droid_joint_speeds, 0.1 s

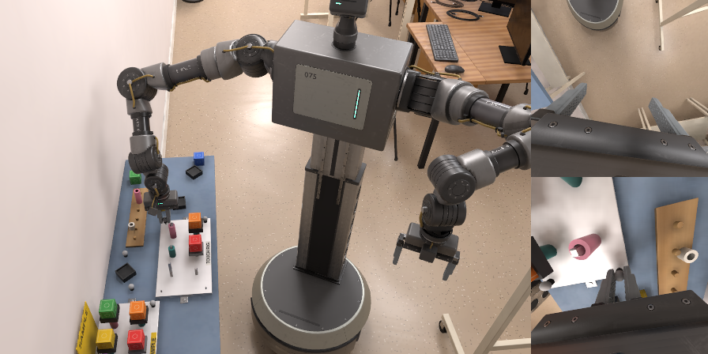R joints 55 67 -103 97 -45 -18 -94, 342 -486 42, 0 0 -100, 48 -88 0, 16. L joints 121 48 -125 117 -71 13 155, 465 351 371, 0 0 -100, 0 100 0, 110. Torso joints 930. Base. Camera 1271 253 1359, -67 -26 -70, -38 93 2

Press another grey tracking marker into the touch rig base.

[-0.05, -0.02, -0.01, -0.06, 0.06, 0.01, -0.04, 1.00, 0.00, 0.00, 0.00, 0.00, 0.00, 0.00, 0.00, 0.00, 0.000, 0.000, 0.000, 0.00]
